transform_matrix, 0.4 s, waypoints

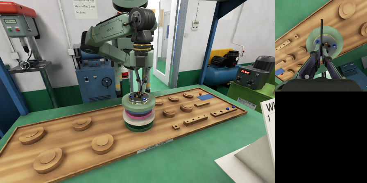R 704 24 197, 0 0 -100, -24 -97 0, 4. Base. Camera 1175 -23 418, -89 6 -45, 7 100 -1
matrix: 0.972 -0.236 -0.001 0.704 -0.236 -0.972 -0.003 0.024 0.000 0.003 -1.000 0.197; gripper: 0.004
base: 0.000 0.000 0.000

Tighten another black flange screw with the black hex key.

matrix: 0.912 0.410 0.002 0.706 0.410 -0.912 -0.003 0.021 0.001 0.003 -1.000 0.196; gripper: 0.000
